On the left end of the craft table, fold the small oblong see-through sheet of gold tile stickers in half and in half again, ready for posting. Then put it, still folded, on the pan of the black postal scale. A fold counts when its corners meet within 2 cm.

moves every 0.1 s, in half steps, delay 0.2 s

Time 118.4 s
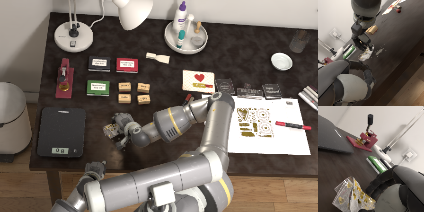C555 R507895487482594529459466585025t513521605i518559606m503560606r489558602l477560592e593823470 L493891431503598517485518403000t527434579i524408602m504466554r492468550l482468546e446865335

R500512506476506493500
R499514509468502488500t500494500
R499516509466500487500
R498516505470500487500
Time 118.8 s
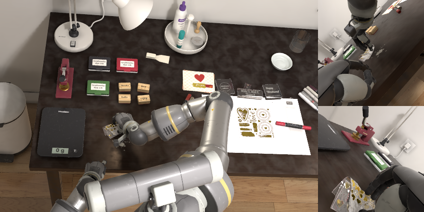C555 R507896488488598515462481591025t513521604i518558605m503558605r489558602l477560592e591820471 L493891431503598517485518403000t527434579i524408602m504466554r492468550l482468546e447865335

R499516503474500488500
R501514502482500491500i500499500r500499500l500499500
Rt501503500i499497499r500496500l500496500
Rm500500501r500494500l500494500
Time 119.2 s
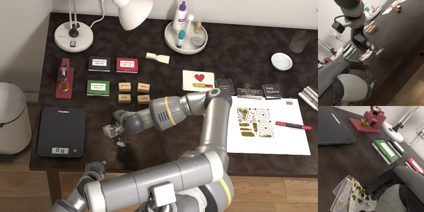C555 R507897488495600496461501592027t512518604i518557605m503557604r489558602l477560592e590818471 L493891431503598517485518403000t527434579i524408602m504466554r492468550l482468546e447865335

Rt501505500
Ri500498500
L493500505498506501500
Rt500503499m500499500r500499500l500499500 L478498516498522501500
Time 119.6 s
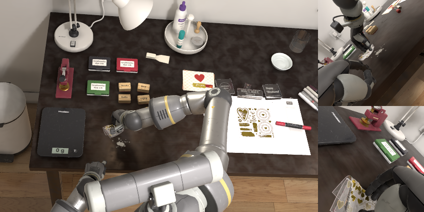C555 R507897488495600497461501592023t513521604i518557605m503557604r489553602l477555592e590818471 L493891431503598517485518403000t527434579i524408602m504466554r492468550l482468546e447865335

Rt500502500m500499501l500498500 L469496526498528501500
Rt500501500r500499500 L470496530500524500500
Rt500499500 L474498528500522500500
Rr500499500 L474500528500520500500
